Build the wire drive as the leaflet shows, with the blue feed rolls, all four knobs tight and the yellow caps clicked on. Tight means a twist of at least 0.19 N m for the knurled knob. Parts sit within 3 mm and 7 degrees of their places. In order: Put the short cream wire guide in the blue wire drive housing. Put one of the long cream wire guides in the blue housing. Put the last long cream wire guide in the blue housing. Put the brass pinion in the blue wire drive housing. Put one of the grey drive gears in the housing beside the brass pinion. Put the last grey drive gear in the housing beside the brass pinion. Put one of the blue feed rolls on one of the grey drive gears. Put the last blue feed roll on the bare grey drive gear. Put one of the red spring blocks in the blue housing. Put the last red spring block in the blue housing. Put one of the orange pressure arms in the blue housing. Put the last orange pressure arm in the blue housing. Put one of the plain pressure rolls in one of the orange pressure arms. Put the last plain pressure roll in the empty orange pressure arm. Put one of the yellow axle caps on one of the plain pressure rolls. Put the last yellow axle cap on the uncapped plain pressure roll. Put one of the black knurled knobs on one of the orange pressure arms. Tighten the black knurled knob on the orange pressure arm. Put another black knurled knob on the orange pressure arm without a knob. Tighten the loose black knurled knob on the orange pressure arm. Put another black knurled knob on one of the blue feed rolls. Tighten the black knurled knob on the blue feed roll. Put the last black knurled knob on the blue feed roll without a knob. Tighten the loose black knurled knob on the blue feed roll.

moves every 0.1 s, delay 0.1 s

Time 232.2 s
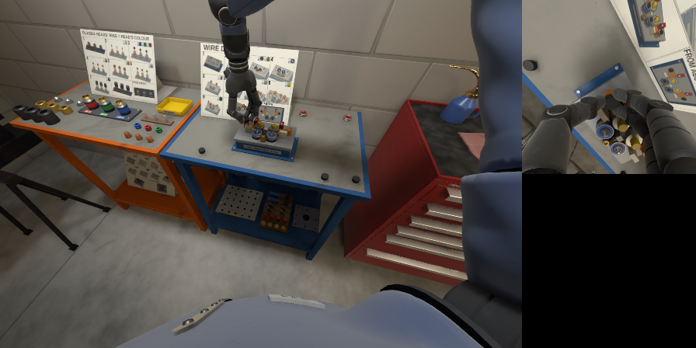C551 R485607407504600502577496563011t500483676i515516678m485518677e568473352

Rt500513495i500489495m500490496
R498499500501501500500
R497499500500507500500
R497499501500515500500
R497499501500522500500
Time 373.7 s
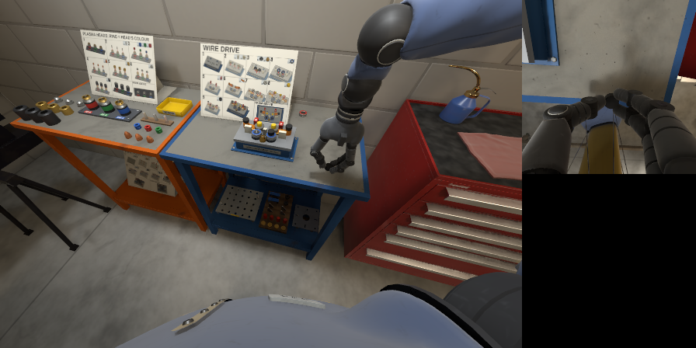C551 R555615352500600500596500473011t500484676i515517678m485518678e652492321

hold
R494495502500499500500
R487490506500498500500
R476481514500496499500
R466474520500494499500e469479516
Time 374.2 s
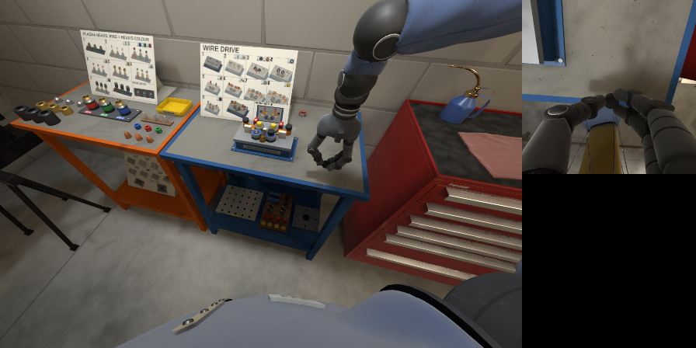C551 R552612354500600500597500475011t500484676i515517678m485518678e650491322

R457468526500491499500e461474518
R453467529501490499500e457475519
R451475531501490500500e455481522
R451486531500491500500
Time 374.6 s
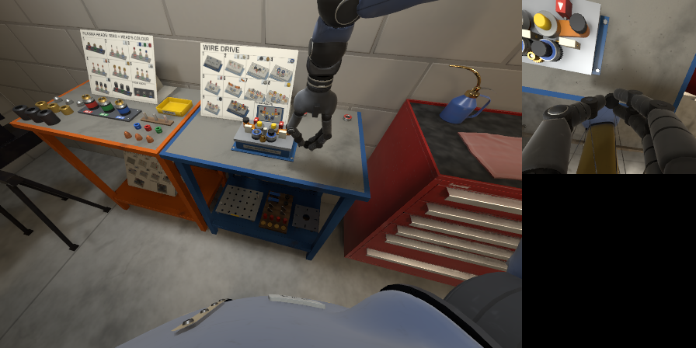C551 R534600366502600500599498488011t500484676i515517678m485518678e633480330

R451494532500490500500
R450497533501490500500
R449499531502490500500e449497523
R450499529502491500500
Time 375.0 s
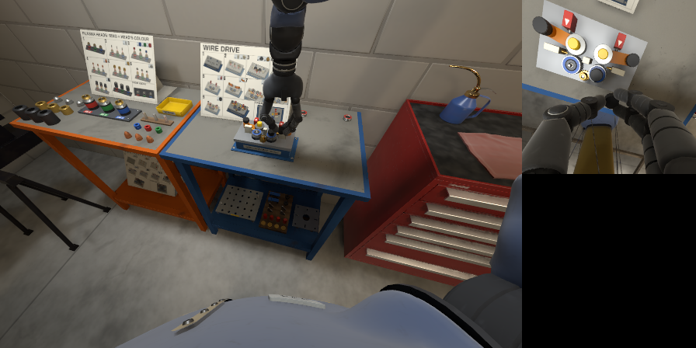C551 R514598380502600500600498502011t500484676i515517678m485518678e611476341

R457500525501492500500
R466503520501494500500
R478508514502496500500
R488512508502497500500
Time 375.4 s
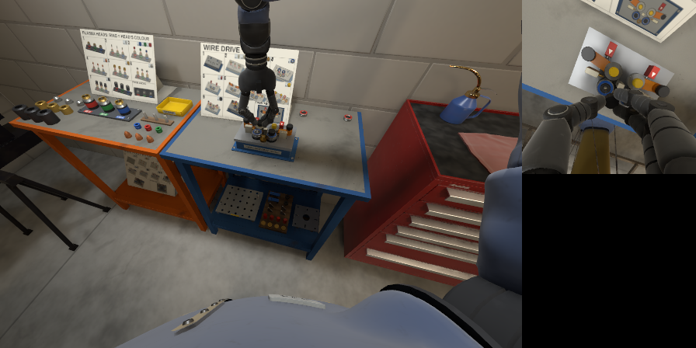C551 R498599390503600500599497513011t500484676i515517678m485518678e592475349

R495512503
R498508500
R499504498500500501500
hold
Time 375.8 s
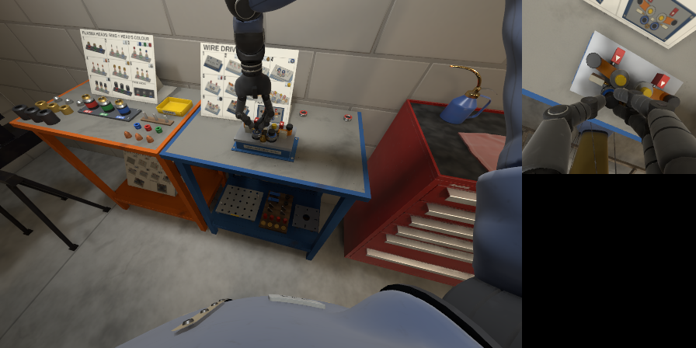C551 R496603392503600502599496515011t500484676i515517678m485518678e588478352

hold
hold
R499499498501500500500
R499500497
R500501497
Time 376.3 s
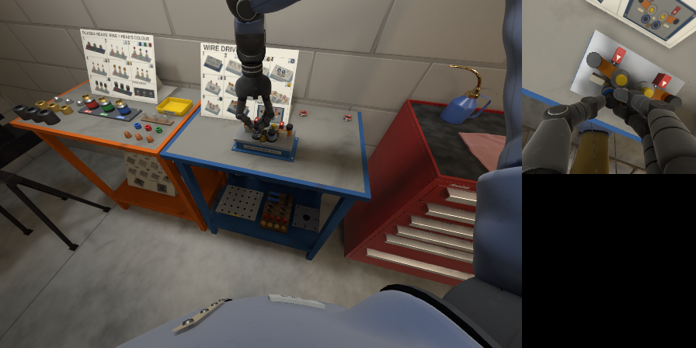C551 R496604391503600502599497515011t500484676i515517678m485518678e589479352

R500502497
R499502498
R499502498
R499503499
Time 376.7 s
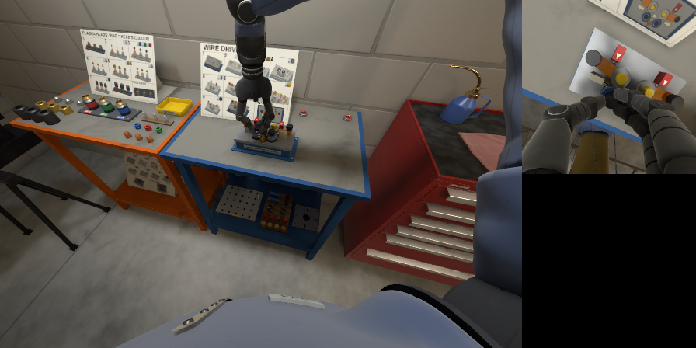C551 R496605391502600502599497515011t500484676i515517678m485518678e589479352

R499503499
R499502499m500487495
hold
hold
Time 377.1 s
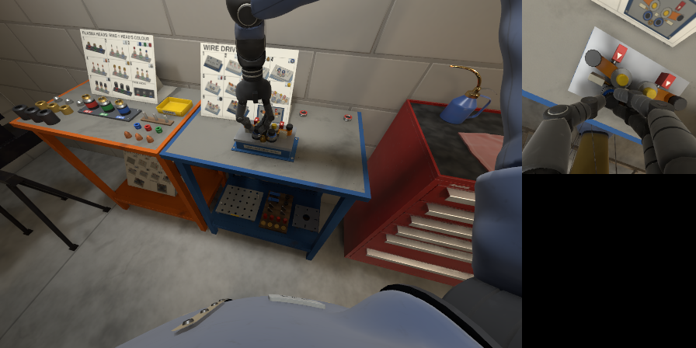C551 R496606391502600502599497515011t500484676i515517678m485517678e589480353

R499500499501505500500e499501501
R499501499501510500500
R500500499500514500500
R500500500500517500500t500512495i500491497m500489496
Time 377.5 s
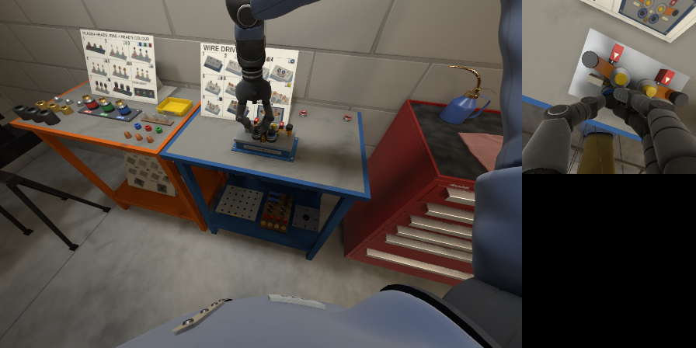C551 R496606391503600503600497506011t500484676i515517678m485517678e589480353

R500498500499522501500t500511495m500490496
R500496500498527503500t500510496i500493498m500491497
R501495500499533503500t500509496i500493498m500492497e513511503
R500494500500539501500i500494498e508509503
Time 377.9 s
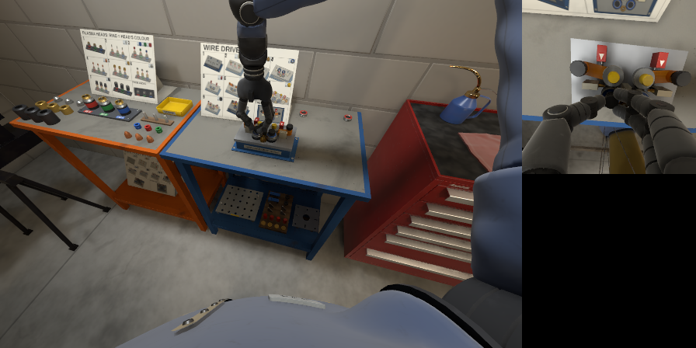C551 R496606391500600500596500471011t500483677i515517678m485517678e592483354

R500495500500544500500e505510504
R500495500500548500500t500510496i500495498m500493497e506513505
R500495500500549500500e506512505
R501495500500549500500e505512505
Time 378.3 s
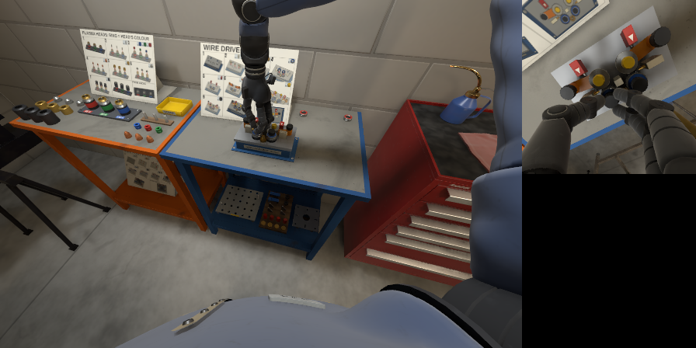C551 R496606392500600500565500424012t500482677i515516678m485517678e595488355

R501495500500549500500e504511504
R501496499500550500500
R500496499500550499500
R500496499500549499500
